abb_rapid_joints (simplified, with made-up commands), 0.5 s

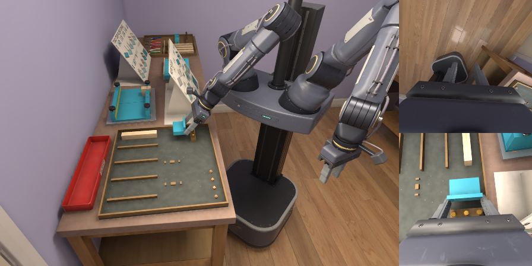R joints -66 78 -53 133 1 -10 82, 387 -198 59, 44 -42 -80, -69 -72 0, 71. L joints 26 21 3 113 -29 42 -117, 377 372 141, 0 0 -100, 91 -42 0, 39. Torso joints 586. Base. Camera 1025 400 713, -61 -50 -62, -64 77 0
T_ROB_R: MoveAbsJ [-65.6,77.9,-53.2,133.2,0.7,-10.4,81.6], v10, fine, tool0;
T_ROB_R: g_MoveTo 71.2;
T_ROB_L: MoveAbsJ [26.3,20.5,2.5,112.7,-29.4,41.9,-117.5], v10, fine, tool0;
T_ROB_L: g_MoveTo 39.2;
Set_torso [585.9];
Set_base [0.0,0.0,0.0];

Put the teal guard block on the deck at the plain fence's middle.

T_ROB_R: MoveAbsJ [-66.7,54.6,-63.3,130.7,-9.2,6.9,70.2], v200, fine, tool0;
T_ROB_R: g_MoveTo 63.0;
T_ROB_L: MoveAbsJ [26.3,20.6,2.5,112.7,-29.4,41.9,-117.5], v10, fine, tool0;
